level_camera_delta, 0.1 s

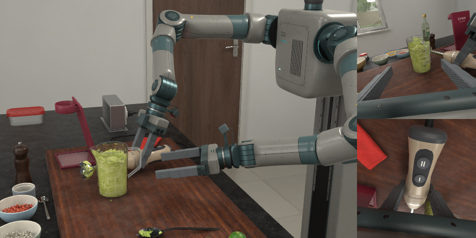R -134 598 1476, -35 91 -23, 54 0 -84, 57. L -42 539 1300, -98 17 7, 7 0 100, 128. Camera 682, 0 29 96, 100 -1 0

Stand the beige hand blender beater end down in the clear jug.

R500472504500500500490 L500500500
